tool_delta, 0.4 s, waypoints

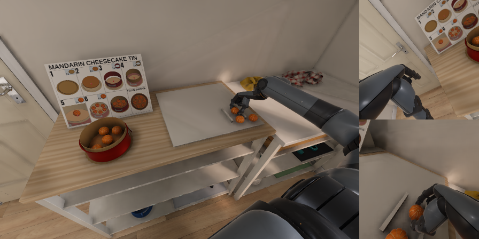R 303 484 599, -27 96 -11, -31 2 95, 21, tips 16 21 123, 26 73 125, 6 44 73, -13 40 65. L -577 363 190, 0 100 0, 47 0 -88, 66, tips 17 11 123, 28 -100 125, 6 -44 75, -13 -40 67. Base. Head -28 43. Camera 516, 0 68 73, 100 0 0

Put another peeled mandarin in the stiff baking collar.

R529498472502500494483t502516497i499486497m500500496r500500496 L500500500500500500501t500500500i501496499m500500500r500500500 B500500500 E500500
